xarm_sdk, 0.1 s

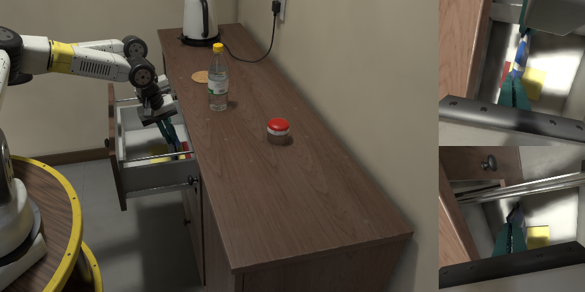R 696 -33 160, 24 -15 -96, -70 66 -28, 5. L 774 43 167, 10 -30 -95, -69 66 -29, 3. Camera -87 -698 884, 68 42 -60, 52 -85 0
right.set_servo_cartesian([696.4, -32.6, 160.1, -163.9, 3.0, -132.5])
right.set_gripper_position(41)
left.set_servo_cartesian([773.7, 43.0, 167.1, -163.0, -8.1, -136.3])
left.set_gripper_position(25)

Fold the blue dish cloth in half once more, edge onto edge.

right.set_servo_cartesian([694.1, -30.3, 146.2, -163.9, 3.0, -132.6])
right.set_gripper_position(0)
left.set_servo_cartesian([771.0, 46.1, 155.0, -163.0, -8.1, -136.2])
left.set_gripper_position(0)
